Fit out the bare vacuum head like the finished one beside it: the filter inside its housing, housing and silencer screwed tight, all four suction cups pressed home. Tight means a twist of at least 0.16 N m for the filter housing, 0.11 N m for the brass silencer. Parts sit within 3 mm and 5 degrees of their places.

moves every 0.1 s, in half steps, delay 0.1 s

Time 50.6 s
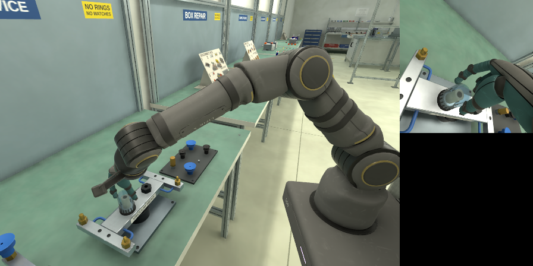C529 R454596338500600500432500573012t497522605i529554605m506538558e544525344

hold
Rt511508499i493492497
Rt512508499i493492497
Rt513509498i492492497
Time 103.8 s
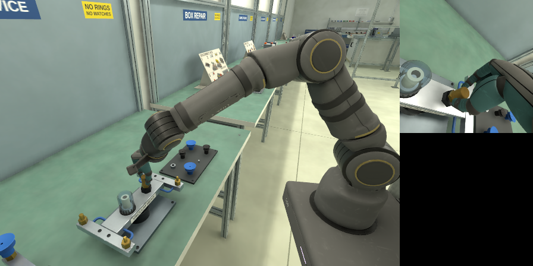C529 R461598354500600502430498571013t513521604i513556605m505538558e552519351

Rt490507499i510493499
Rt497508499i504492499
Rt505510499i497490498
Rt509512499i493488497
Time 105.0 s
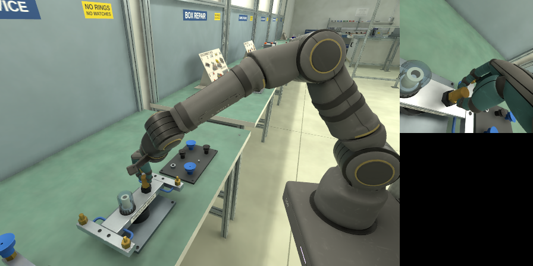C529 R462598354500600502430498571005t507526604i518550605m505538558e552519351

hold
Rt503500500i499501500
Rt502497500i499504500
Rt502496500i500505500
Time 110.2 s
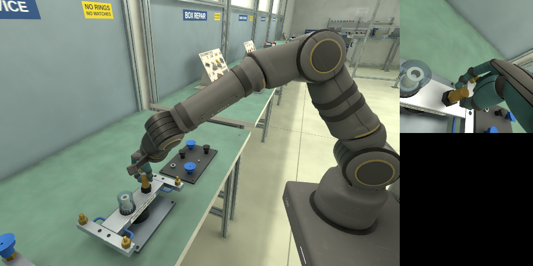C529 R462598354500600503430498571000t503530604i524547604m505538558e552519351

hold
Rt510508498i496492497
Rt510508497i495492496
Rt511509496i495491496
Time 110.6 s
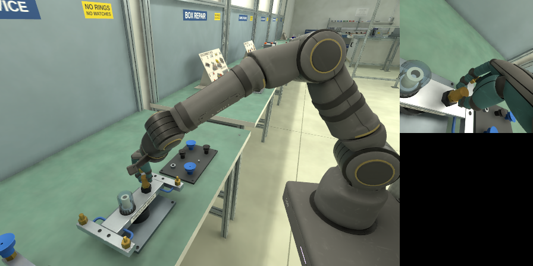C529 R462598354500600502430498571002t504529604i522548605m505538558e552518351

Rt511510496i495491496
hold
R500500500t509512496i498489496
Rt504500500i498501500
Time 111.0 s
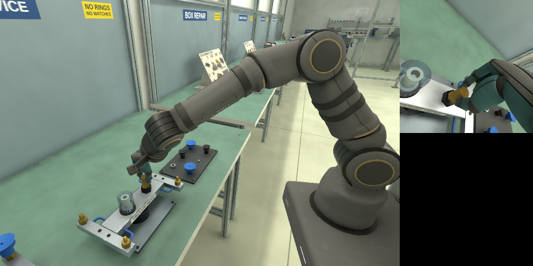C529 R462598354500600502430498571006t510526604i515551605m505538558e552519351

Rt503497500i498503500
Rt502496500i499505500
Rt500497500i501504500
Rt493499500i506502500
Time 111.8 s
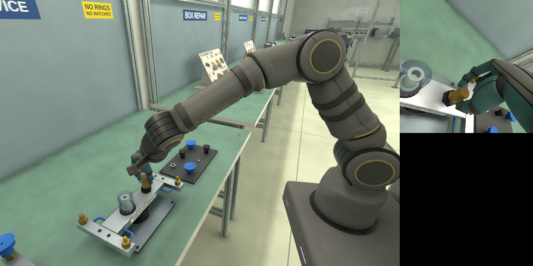C529 R462598354500600502430498571010t504523604i523554605m505538558e552519351

Rt507511498i495489497
Rt510512498i494488496
Rt510507499i495492498
hold
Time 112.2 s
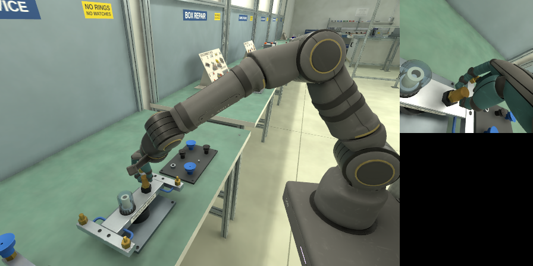C529 R462598354500600503430498571000t503530604i523547604m505538558e552519351

Rt510507498i495493497
Rt510508497i495492496
Rt510509497
Rt511510497i496491496
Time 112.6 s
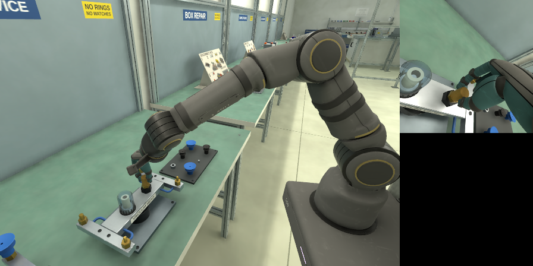C529 R461598354500600502430498571003t505528604i520549605m505538558e552519351

R501500502t510511496i496490496
hold
Rt508513496
Rt503499500i498502500
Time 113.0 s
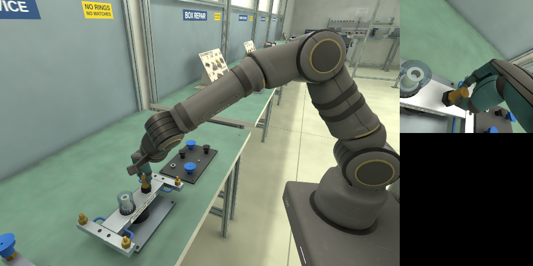C529 R462598354500600502430498571007t511525604i514551605m505538558e552519351

Rt502496500i499505500
Ri499505500
Rt496497500i504503500
Rt490501500i509499500
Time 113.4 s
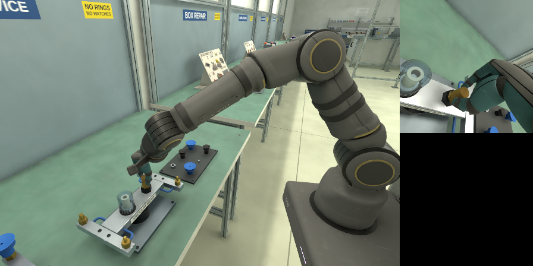C529 R462598354500600502430498571012t514522604i513555605m505538558e552519351

Rt486504500i512496500
Rt490507500i510494500
Rt497508499i504493499
Rt505511499i497490498
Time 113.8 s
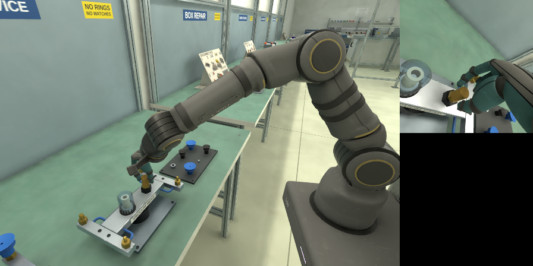C529 R462598354500600502430498571008t501524604i524553605m505538558e552519351

Rt509512498i493487496
Rt510507499i494491497
hold
Rt509505499i496493497
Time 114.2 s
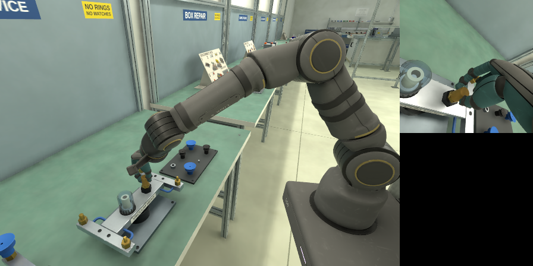C529 R461598354500600502430498571000t504532604i522547605m505538558e552519351

Rt509507498i496492497
Rt509508497i495492496
Rt510509497
Rt510510496i496490496
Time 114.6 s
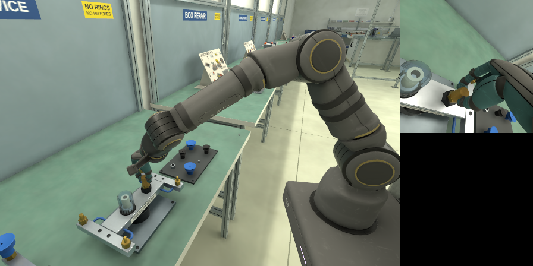C529 R462598354500600502430498571003t506528604i520549605m505538558e552519351

Ri497489496
Rt508512496
Rt503499500i497501500
Rt502497500i498504500
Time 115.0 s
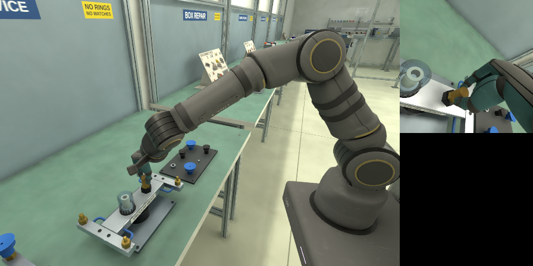C529 R462598354500600502430498571007t512526604i514551605m505538558e552519351

Rt501496499i499505499
Rt498497499i502504499
Rt492499500i507501500
Rt488503500i512497500
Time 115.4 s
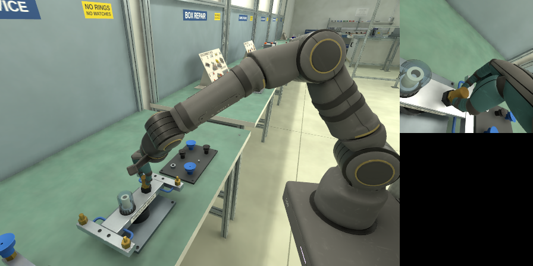C529 R462598354500600502430498571012t513522604i513556605m505538558e552519351

Rt488506500i512494500
Rt494507500i506493500
Rt502509500i499491499
Rt508512499i494488497
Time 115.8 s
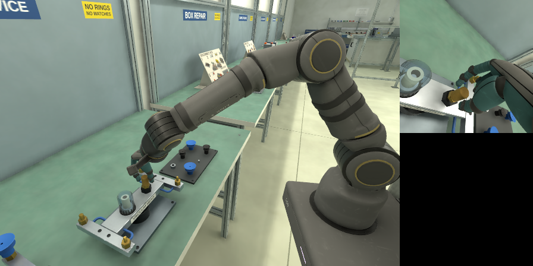C529 R462598354500600502430498571006t501526604i526551605m505538558e552519351

Rt509512498i493488496
Rt510507499i495492497
Rt510507498
Rt511507498i496492497
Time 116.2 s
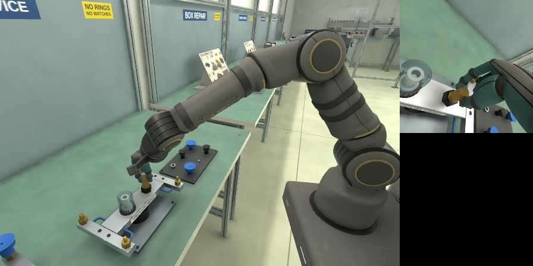C529 R462598354500600502430498571000t503530604i522547605m505538558e552519351

Rt510508497i495492496
Rt511509497
Rt510510496i495491495
R500500500t510512496i496490496
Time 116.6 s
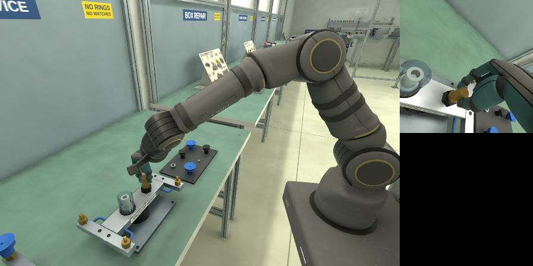C529 R462598354500600502430498571005t507527604i519550605m505538558e552519351

hold
Rt507513496
Rt503498500i499502500
Rt502495500i499505500
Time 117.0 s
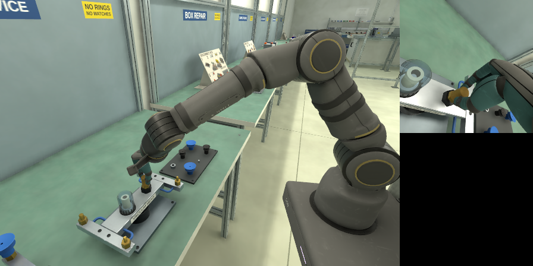C529 R462598354500600503430498571007t512526604i513552605m505538558e552519351

Rt500495500i500505500
Rt495498500i505503500
Rt489502500i510499500
Rt487505500i512495500
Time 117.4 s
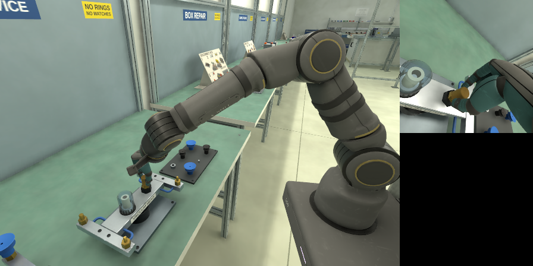C529 R462598354500600502430498571014t513521604i514556605m505538558e552519351

Rt491507499i509493499
Rt498509499i502492499
Rt506511499i496489498
Rt509512498i493488496
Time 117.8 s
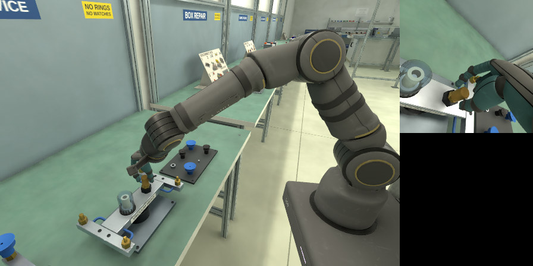C529 R462598354500600502430498571004t501527604i526550605m505538558e552519351

Rt510507499i495492497
Rt510507499
Rt511507498i496493497
Ri495492496
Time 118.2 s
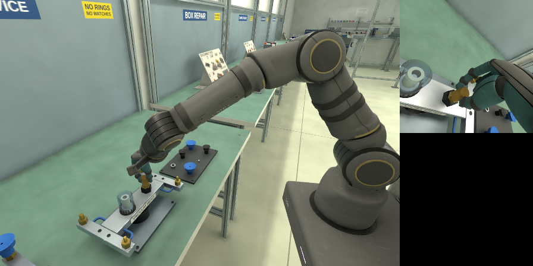C529 R462598354500600503430498571001t503529604i522547605m505538558e552519351

Rt511509497
Rt510510496i495491496
Rt510511496i496490496
Rt510512496
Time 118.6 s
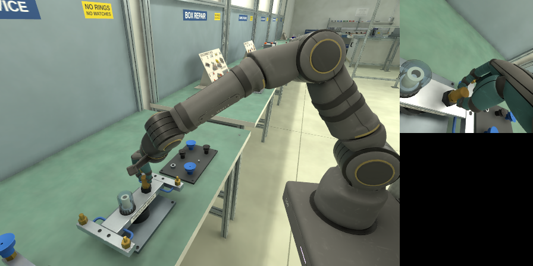C529 R462598354500600502430498571005t507527604i518550605m505538558e552519351

hold
Rt504499500i498502500
Rt503496500i498505500
hold
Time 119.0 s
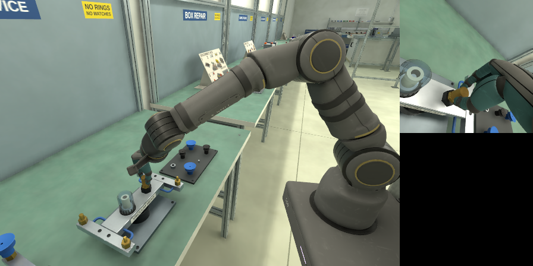C529 R462598354500600503430498571007t513525604i514552605m505538558e552519351

Rt497497500i502503500
Rt491500500i508500500
Rt487504500i512496500
Rt488506500i511494500
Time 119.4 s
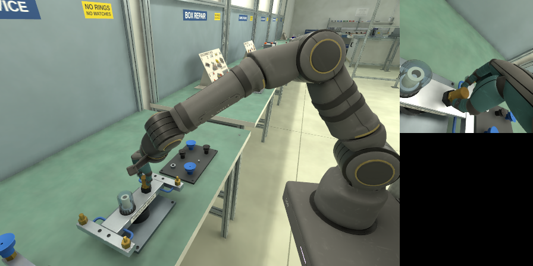C529 R462598354500600502430498571013t511521604i516556605m505538558e552519351

Rt495508499i505493499
Rt503510499i498490498
Rt509512498i494488497
Rt511508499i494491497
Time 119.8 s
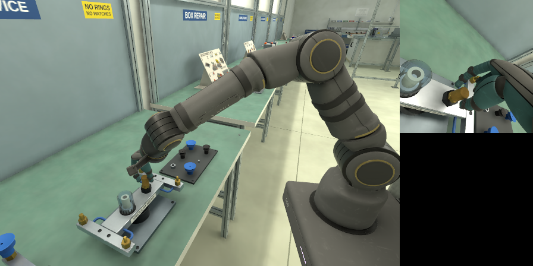C529 R462598354500600502430498571002t501529604i525548604m505538558e552519351

hold
Rt510507498
Ri496492496
Rt510509497i495492496
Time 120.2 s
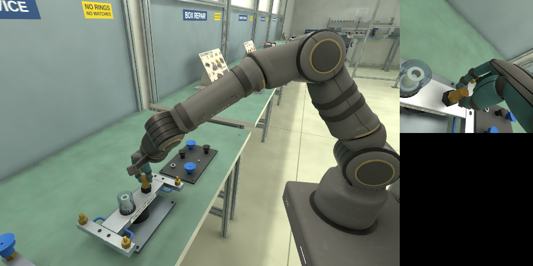C529 R462598354500600503430498571002t504529604i522548605m505538558e552519351

Rt511509497i495491496
Rt511510496i495491496
R501500502i496490496
Rt509512496
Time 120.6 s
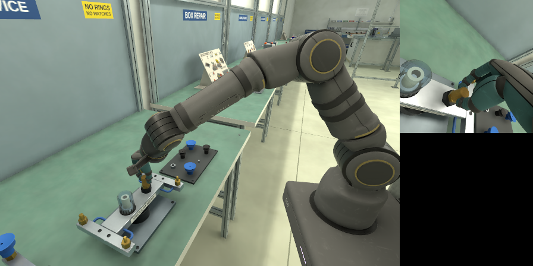C529 R461598354500600503430498571006t508526604i517550605m505538558e552519351

Rt504500500i498501500
Rt503498500i499503500
Rt502496500i499505500
Rt499497500i501504500
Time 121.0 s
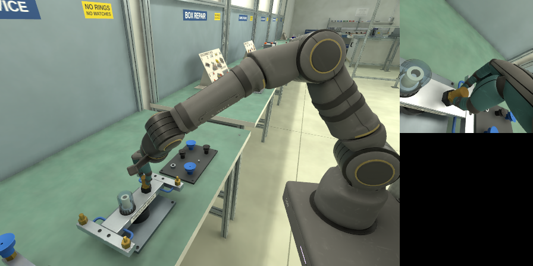C529 R462598354500600502430498571009t513524604i513553605m505538558e552519351

Rt493498500i506502500
Rt488502500i511498500
Rt487505500i512494500
Rt492507499i507493499
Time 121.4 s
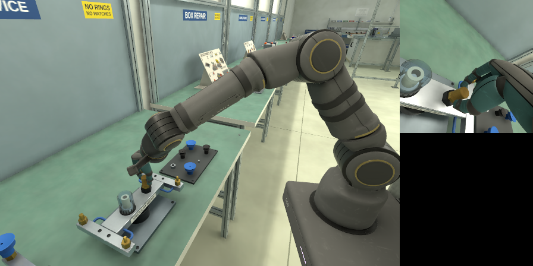C529 R462598354500600502430498571013t508521604i518556605m505538558e552519351

Rt500509499i500491499
Rt507512498i495489497
Rt510512498i494488496
Rt510507499i495492497
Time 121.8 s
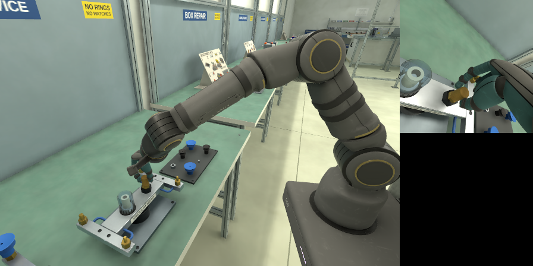C529 R462598354500600502430498571000t502530604i524547605m505538558e552519351

hold
Rt510507498i495492497
Rt510508497i495492496
Rt510509497i495491496
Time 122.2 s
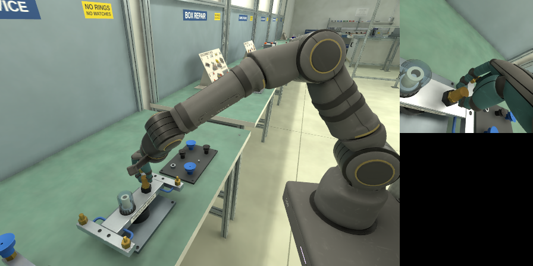C529 R462598354500600503430498571002t504529604i522548605m505538558e552519351

Rt510510497
Rt510511496i496490496
hold
Rt508513496
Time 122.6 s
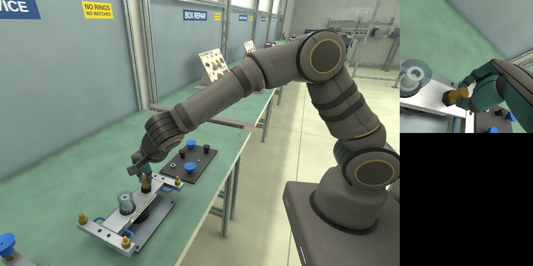C529 R462598354500600502430498571006t509526604i516551605m505538558e552519351

Rt504499500i499502500
Rt503496500i499505500
Rt501495500
R498500501t496497500i504503500
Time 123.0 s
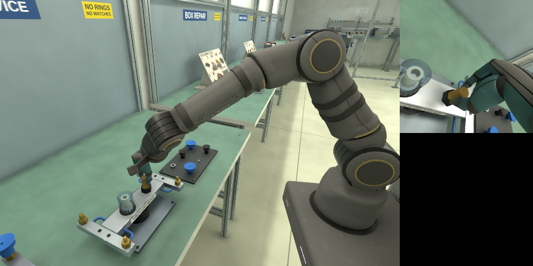C529 R462598354500600502430498571009t513524604i513554605m505538558e552519351

Rt490501500i509499500
Rt487505500i512496500
Rt490507500i510494500
Rt497508499i504493499
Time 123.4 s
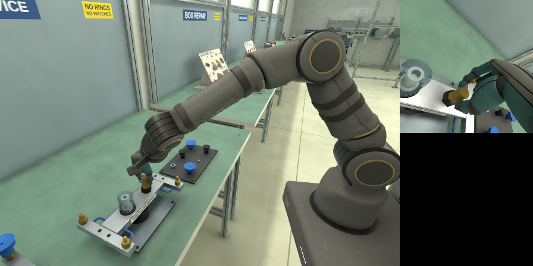C529 R461598354500600502430498571011t505523604i521555605m505538558e552519351

Rt505510499i497490498
Rt509512498i493487496
Rt510508499i494491497
hold
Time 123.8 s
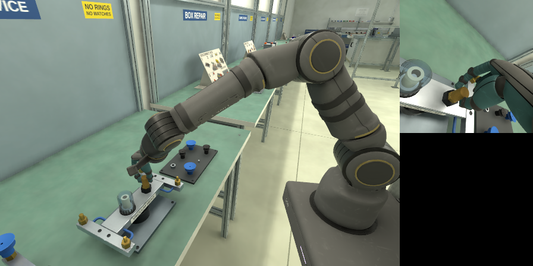C529 R462598354500600502430498571000t503530604i523547605m505538558e552519351

Rt510507498i496493497
Rt510508497i496492496
Rt511509497i496492496
Rt511510497i496491496
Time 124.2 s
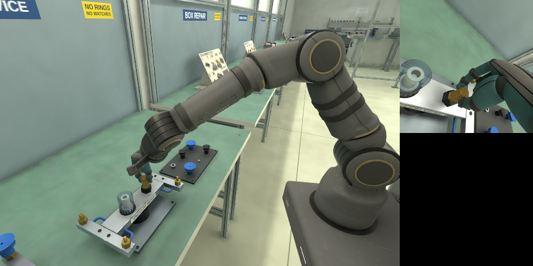C529 R461598354500600502430498571003t505528604i521548605m505538558e552519351

Rt511511496i496491496
Ri496490496
Rt511512496
Rt508499500i497502500
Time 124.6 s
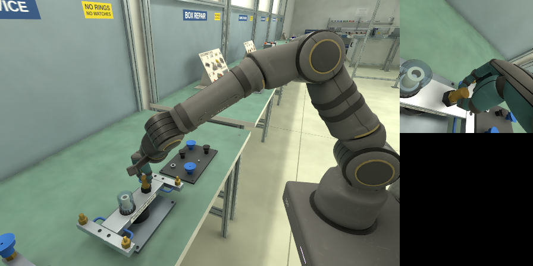C529 R461598354500600502430498571005t507526604i516550605m505538558e552519351

Rt507496500i498505500
Rt506495500i498506500
R500500500t500497500i501504500
Rt493499500i507501500
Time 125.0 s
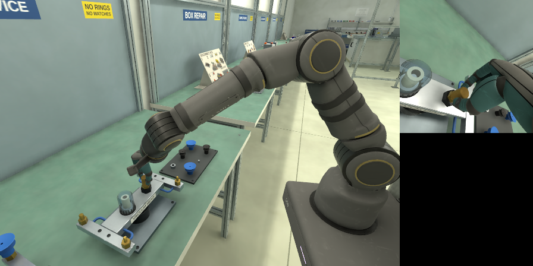C529 R461598354500600503430498571011t513523604i513555605m505538558e552519351

Rt488503500i512497500
Rt488506500i512494500
Rt493508500i506493500
Rt502510499i499491498
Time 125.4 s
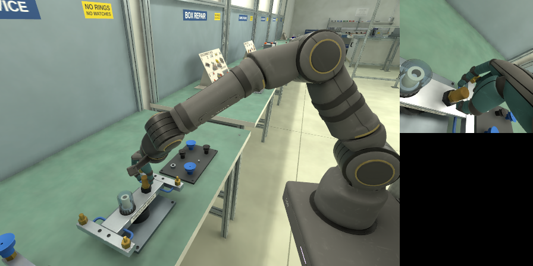C529 R462598354500600502430498571010t503523604i524554605m505538558e552519351

Rt508512499i494488497
Rt509511498i493488496
Rt510507499i495492497
hold
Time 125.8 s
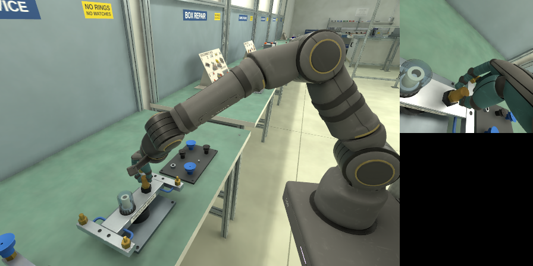C529 R462598354500600502430498571000t504532604i523547605m505538558e552519351

Rt509505498i496493496
Rt510507497i495493496
Ri495492496
Rt511508497i495491497
Rt512509497
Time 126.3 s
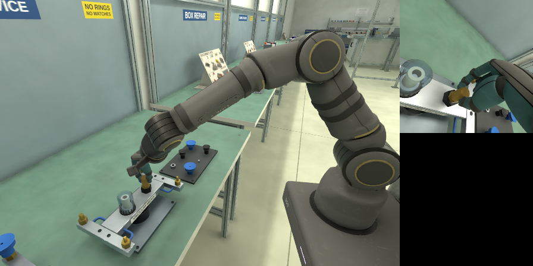C529 R461598354500600502430498571002t505529603i519549604m505538558e552519351

hold
Ri499489496
Rt507506498i499493497
Rt507498500i499501499
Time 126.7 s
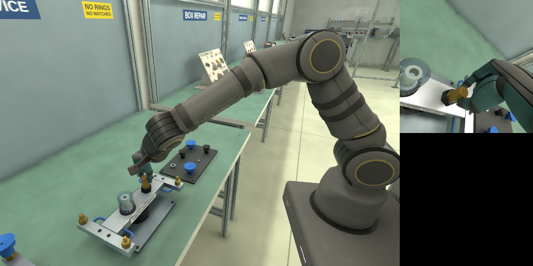C529 R462598355500600503430498571004t507527603i514551605m505538558e552519351

Rt507493500i499506500
hold
Rt503497500
Rt500499500i500502500
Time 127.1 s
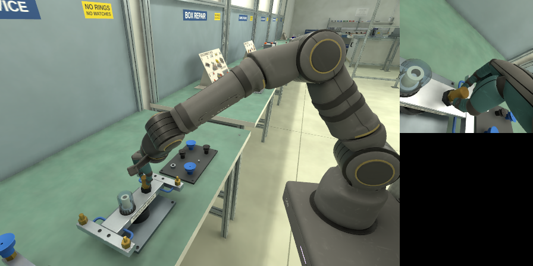C529 R462598354500600503430498571012t514522604i513555605m505538558e552519351

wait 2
Rm500499502
Rt499500501m500499503
Rm500499503
Rt499503501i500497501m500500502
Rt500504500
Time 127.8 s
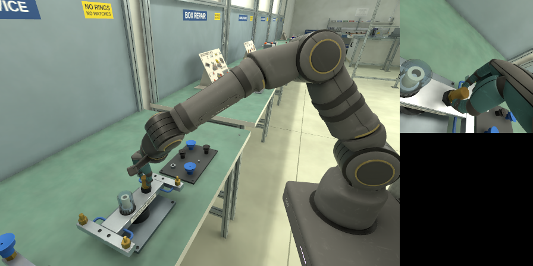C529 R462598354500600502430498571014t513521604i513557605m505537561e552519351

Rt500505500i500495500m500500501
Rt500505500i501493500
Rt499500500i501493500
Rt500505499i501494498
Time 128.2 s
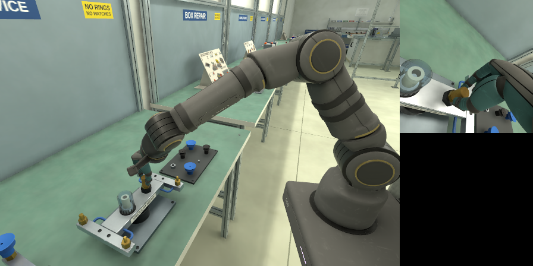C529 R462598354500600502430498571008t513524605i513553606m505537562e552519351

Rt501516494i502484493m500500498
Rt503527489i504475487m500500497
Rt503529487i505473486
Rm500500497
